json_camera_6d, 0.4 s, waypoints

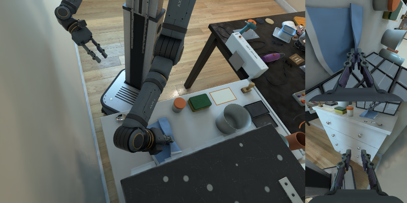R -247 -214 762, 65 73 19, -61 65 -45, 29. L 60 153 624, 55 22 80, 73 -59 -34, 4. Camera 1450, 13 -47 -87
{"right": {"position": [-0.247, -0.214, 0.762], "rotation": [0.451, -0.179, -0.874, -0.609, 0.654, -0.448], "gripper": 0.029}, "left": {"position": [0.060, 0.153, 0.624], "rotation": [-0.394, -0.778, 0.489, 0.734, -0.586, -0.341], "gripper": 0.004}}

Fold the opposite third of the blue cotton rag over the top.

{"right": {"position": [-0.247, -0.214, 0.762], "rotation": [0.450, -0.181, -0.874, -0.609, 0.654, -0.449], "gripper": 0.029}, "left": {"position": [0.046, 0.161, 0.631], "rotation": [-0.401, -0.772, 0.493, 0.663, -0.616, -0.425], "gripper": 0.006}}
